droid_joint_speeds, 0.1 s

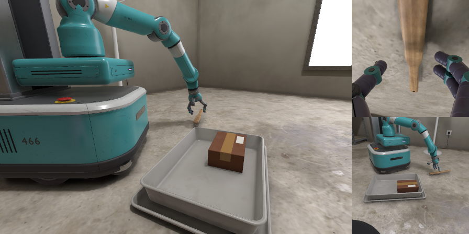R joints -38 91 54 19 17 -156, 483 357 71, 22 30 -93, -96 23 -15, 58, tips 0 -37 122, 10 36 123, -10 36 123. Torso joints 5. Camera 388 -592 333, -4 95 -30, 100 3 -2

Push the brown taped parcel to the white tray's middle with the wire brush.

[-0.01, 0.10, -0.14, -0.08, 0.04, 0.08, 0.45, 0.000, 0.000, 0.000, 0.000, 0.000, 0.000, 0.000, 0.000, 0.000, 0.000]
